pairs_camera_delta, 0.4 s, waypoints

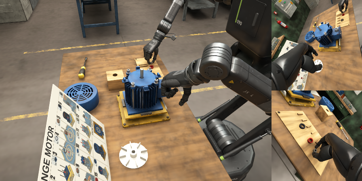R 98 -182 1280, 1 77 64, -80 38 -45, 6, tips 15 32 124, 15 63 125, 6 44 74, -9 41 66, -21 39 60. L 132 27 684, 1 77 64, 72 43 -54, 22, tips 15 -21 124, 15 -72 125, 6 -44 74, -10 -40 66, -21 -39 59. Base. Camera 702, -1 -77 -64

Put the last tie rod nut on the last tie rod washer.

R: position x=+0 y=+0 z=+0 rotation rx=+0.0 ry=-0.4 rz=-0.3 grip=-6 thumb thumb_x=+0 thumb_y=+4 thumb_z=+0 index index_x=+1 index_y=-6 index_z=+0 middle middle_x=+0 middle_y=+0 middle_z=+0 ring ring_x=+0 ring_y=-1 ring_z=-1 little little_x=+0 little_y=+0 little_z=+0 | L: position x=+0 y=+0 z=+0 rotation rx=+0.2 ry=+0.2 rz=-0.4 grip=-1 thumb thumb_x=+0 thumb_y=+0 thumb_z=+0 index index_x=+0 index_y=-1 index_z=+0 middle middle_x=+0 middle_y=+0 middle_z=+0 ring ring_x=+0 ring_y=+0 ring_z=+0 little little_x=+0 little_y=+0 little_z=+0 | base forward=+0 left=+0 turn_left=+0.0
